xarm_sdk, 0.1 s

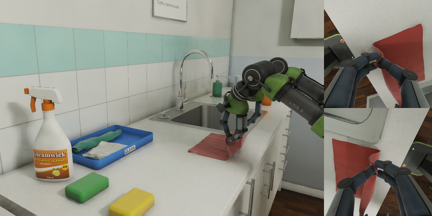R 588 -122 84, 7 3 -100, -93 -36 -8, 0, tips 0 -11 145, 12 1 146, -12 2 146. L 584 95 84, 8 -4 -100, 90 -42 9, 0, tips 0 8 144, 12 -6 145, -12 -6 145. Base. Camera 331 908 381, 53 -81 -24, -84 -55 1
right.set_servo_cartesian([588.3, -122.0, 83.7, -175.6, 0.3, -68.6])
right.set_gripper_position(0)
right.move_thumb(0.0, -10.9, 144.8)
right.move_index(11.5, 1.3, 146.3)
right.move_middle(-11.5, 1.6, 145.6)
left.set_servo_cartesian([583.6, 94.5, 83.7, 175.1, 0.2, 64.9])
left.set_gripper_position(0)
left.move_thumb(0.0, 8.1, 143.7)
left.move_index(11.5, -5.9, 145.3)
left.move_middle(-11.5, -5.7, 145.4)
base.move(0.0, 0.0, 0.0)

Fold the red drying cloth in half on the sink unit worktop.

right.set_servo_cartesian([613.5, -120.3, 81.1, -182.4, 0.1, -68.6])
right.move_thumb(0.0, -2.2, 141.3)
right.move_index(11.5, -5.8, 142.8)
right.move_middle(-11.5, -3.9, 142.8)
left.set_servo_cartesian([608.1, 95.5, 81.1, 181.7, 0.0, 64.9])
left.move_thumb(0.0, 7.2, 143.4)
left.move_index(11.5, -4.7, 144.9)
left.move_middle(-11.5, -4.5, 144.7)
base.move(-0.1, -0.1, 0.0)
